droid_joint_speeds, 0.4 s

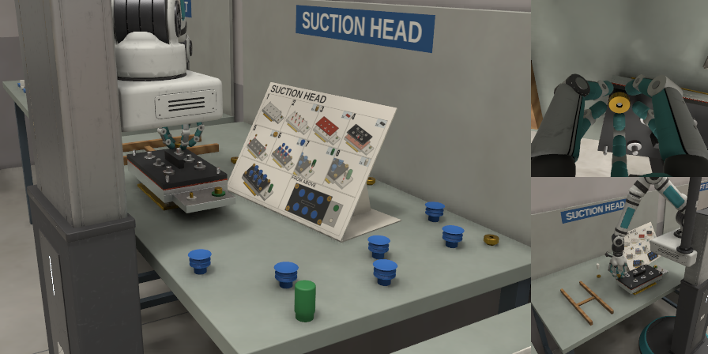R joints -58 36 122 0 22 -167, 287 366 98, 0 0 -100, -71 -71 0, 38, tips 0 -27 147, 25 -9 146, 15 22 147, -16 22 147, -25 -8 147. Torso joints 783. Base. Camera -387 -1109 526, 51 80 -31, 84 -54 0

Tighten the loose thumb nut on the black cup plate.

[0.00, 0.01, -0.01, 0.00, 0.01, 0.08, 0.83, 0.000, 0.016, 0.001, -0.014, 0.006, 0.002, -0.008, -0.012, 0.000, 0.008, -0.010, 0.000, 0.014, 0.005, -0.002, 0.000, 0.000, 0.000, 0.000]
